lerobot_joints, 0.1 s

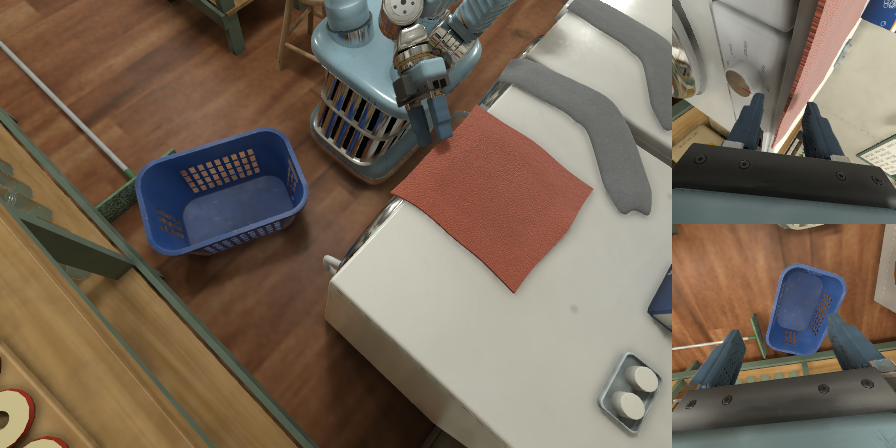R joints -55 15 -43 60 -10 113 9, 424 -202 951, 0 0 -100, 0 100 0, 94. L joints 9 -2 23 115 -86 79 25, 472 389 857, 40 81 -43, 0 47 88, 45. Torso joints 246. Camera 876 478 1371, -28 -19 -94, -67 74 5
{"right_j1.pos": -54.7, "right_j2.pos": 15.3, "right_j3.pos": -42.9, "right_j4.pos": 59.6, "right_j5.pos": -10.1, "right_j6.pos": 113.1, "right_j7.pos": 8.7, "right_grip.pos": 100, "left_j1.pos": 8.7, "left_j2.pos": -1.7, "left_j3.pos": 23.5, "left_j4.pos": 114.6, "left_j5.pos": -86.2, "left_j6.pos": 78.8, "left_j7.pos": 25.3, "left_grip.pos": 48, "t1.pos": 246.3}

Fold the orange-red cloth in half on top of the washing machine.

{"right_j1.pos": -54.7, "right_j2.pos": 15.3, "right_j3.pos": -42.9, "right_j4.pos": 59.6, "right_j5.pos": -10.1, "right_j6.pos": 113.1, "right_j7.pos": 8.7, "right_grip.pos": 100, "left_j1.pos": 8.8, "left_j2.pos": -1.8, "left_j3.pos": 23.3, "left_j4.pos": 114.7, "left_j5.pos": -86.1, "left_j6.pos": 78.6, "left_j7.pos": 25.3, "left_grip.pos": 48, "t1.pos": 246.3}
